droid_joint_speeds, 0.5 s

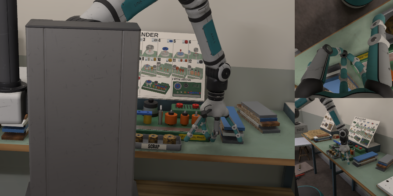R joints 60 52 99 0 29 -59, 329 -464 10, 0 0 -100, 100 -1 0, 17, tips 0 -17 145, 100 -32 140, 10 13 146, -9 13 146, -98 -32 141. Torso joints 830. Base. Camera -1178 -19 646, 94 -12 -31, -11 -99 5

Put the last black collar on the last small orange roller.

[-0.31, -0.24, -0.14, 0.01, 0.38, 0.46, 0.99, 0.000, 0.000, 0.000, 0.000, 0.000, 0.000, 0.000, 0.000, 0.000, 0.000, 0.000, 0.000, 0.012, 0.004, 0.006, 0.000, 0.000, 0.000, 0.000]
